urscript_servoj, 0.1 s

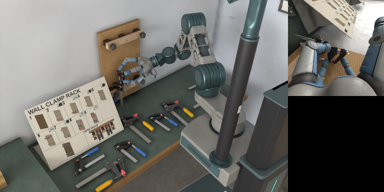R joints 8 10 45 118 -72 3 -38, 625 186 231, 31 90 -31, 64 4 77, 50, tips 0 -34 157, 125 0 136, 0 35 157, -51 0 164. Torso joints 557. Base. Camera -533 855 1119, 65 -45 -61, -57 -82 0
servoj([0.1376, 0.1664, 0.7910, 2.0650, -1.2613, 0.0586, -0.6638])
rq_move(175)
set_thumb([0.000, -0.034, 0.157])
set_index([0.125, 0.000, 0.136])
set_middle([0.000, 0.035, 0.157])
set_ring([-0.051, 0.000, 0.164])
set_torso([0.557])
set_base([0.000, 0.000, 0.0000])

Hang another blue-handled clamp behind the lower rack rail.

servoj([0.1399, 0.1663, 0.8099, 2.0578, -1.2609, 0.0566, -0.6763])
rq_move(199)
set_thumb([0.000, -0.015, 0.150])
set_index([0.125, 0.000, 0.137])
set_middle([0.000, 0.002, 0.141])
set_ring([-0.037, 0.000, 0.163])
